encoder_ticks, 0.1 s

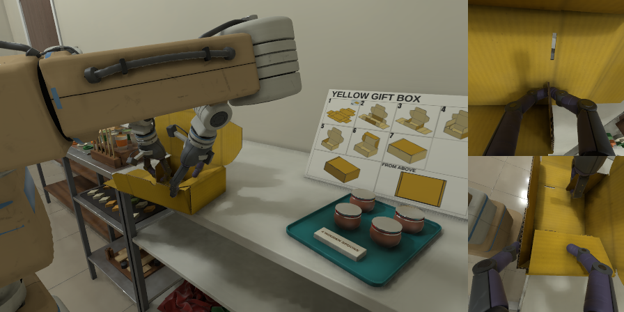R joints 101 29 -103 99 -49 13 151, 425 -74 876, 5 52 -86, 97 19 17, 74, tips 0 -48 146, 0 43 146. L joints 101 1 -110 78 -74 -5 91, 477 110 815, 27 10 -96, -23 97 4, 0, tips 0 11 144, 0 -2 143. Torso joints 421. Base. Camera 4 -608 1178, 71 62 -33, 65 -76 -3
3201,2381,876,3174,1486,2196,3765,74,0,-48,146,0,43,146,3193,2055,793,2938,1205,1994,3084,0,0,11,144,0,-2,143,421,0,0,2048

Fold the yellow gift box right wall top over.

3200,2368,875,3148,1478,2215,3766,44,0,-35,145,0,25,145,3174,2059,786,2937,1230,1983,3080,0,0,-16,129,0,33,117,420,0,0,2048
